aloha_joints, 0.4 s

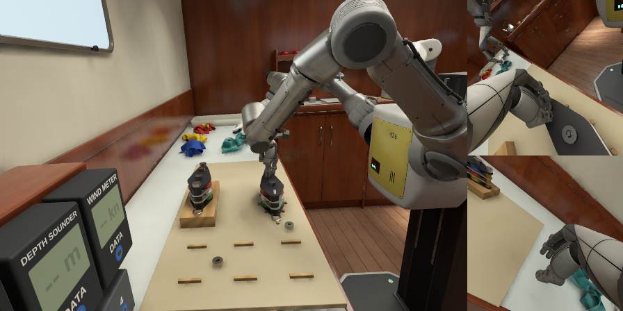R joints 123 109 -111 115 -88 62 -150, 502 -405 975, 0 0 -100, 100 0 0, 35, tips 14 25 134, 26 76 135, 7 76 135, -11 44 71. L joints 134 41 -139 109 17 38 73, 499 -24 919, 1 0 -100, 32 95 0, 17, tips 15 -32 134, 25 -65 135, 6 -65 135, -11 -47 60. Torso joints 531. Base. Camera 593 818 1269, 3 -95 -32, -100 -1 -6
[2.331, 0.722, -2.433, 1.905, 0.292, 0.659, 1.266, 0.16, 0.015, -0.032, 0.134, 0.025, -0.065, 0.135, 0.006, -0.065, 0.135, -0.011, -0.047, 0.060, 2.153, 1.904, -1.930, 2.015, -1.530, 1.075, -2.615, 0.34, 0.014, 0.025, 0.134, 0.026, 0.076, 0.135, 0.007, 0.076, 0.135, -0.011, 0.044, 0.071, 0.531, 0.000, 0.000, 0.000]

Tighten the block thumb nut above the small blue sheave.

[2.132, 0.581, -2.191, 1.486, -0.140, 1.329, 0.929, 0.02, 0.016, -0.047, 0.129, 0.024, -0.060, 0.133, 0.007, -0.061, 0.133, -0.011, -0.046, 0.060, 2.154, 1.907, -1.930, 2.019, -1.531, 1.076, -2.613, 0.34, 0.014, 0.025, 0.134, 0.026, 0.077, 0.135, 0.007, 0.076, 0.136, -0.011, 0.044, 0.071, 0.531, 0.000, 0.000, 0.000]
